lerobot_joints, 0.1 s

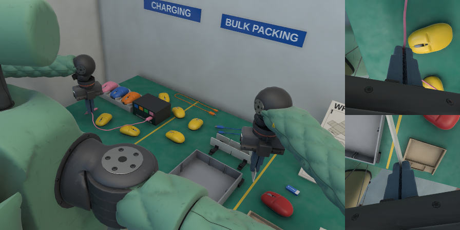R joints 89 104 -77 143 -80 97 -152, 381 -488 200, 0 0 -100, 21 -98 0, 1. L joints 76 58 -79 130 84 -94 125, 585 219 86, 0 0 -100, 81 -59 0, 3. Torso joints 583. Base. Camera -251 -452 750, 79 27 -55, 35 -93 4
{"right_j1.pos": 89.2, "right_j2.pos": 104.4, "right_j3.pos": -77.0, "right_j4.pos": 143.5, "right_j5.pos": -80.1, "right_j6.pos": 96.7, "right_j7.pos": -152.5, "right_grip.pos": 1, "left_j1.pos": 76.3, "left_j2.pos": 57.7, "left_j3.pos": -78.9, "left_j4.pos": 129.7, "left_j5.pos": 83.7, "left_j6.pos": -93.9, "left_j7.pos": 125.2, "left_grip.pos": 3, "t1.pos": 583.2, "forward.pos": 0.0, "left.pos": 0.0, "turn_left.pos": 0.0}

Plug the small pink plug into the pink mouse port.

{"right_j1.pos": 89.2, "right_j2.pos": 104.4, "right_j3.pos": -77.0, "right_j4.pos": 143.5, "right_j5.pos": -80.1, "right_j6.pos": 96.7, "right_j7.pos": -152.5, "right_grip.pos": 0, "left_j1.pos": 74.8, "left_j2.pos": 57.5, "left_j3.pos": -79.9, "left_j4.pos": 131.3, "left_j5.pos": 81.8, "left_j6.pos": -93.0, "left_j7.pos": 122.0, "left_grip.pos": 3, "t1.pos": 583.2, "forward.pos": 0.0, "left.pos": -0.1, "turn_left.pos": 0.0}
